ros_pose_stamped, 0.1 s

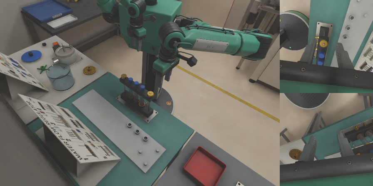R 291 26 251, 0 0 -100, 52 85 0, 44. L 530 265 302, 0 0 -100, 96 -29 0, 42. Camera 1052 388 826, -60 -26 -75, -42 91 2
right_pose: {position: {x: 0.2908, y: 0.0257, z: 0.2512}, orientation: {x: 0.270, y: 0.963, z: 0.000, w: 0.002}}
right_gripper: {position: 0.0440}
left_pose: {position: {x: 0.5304, y: 0.2650, z: 0.3016}, orientation: {x: 0.804, y: 0.595, z: 0.002, w: 0.000}}
left_gripper: {position: 0.0421}

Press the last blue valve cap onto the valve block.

finished: true
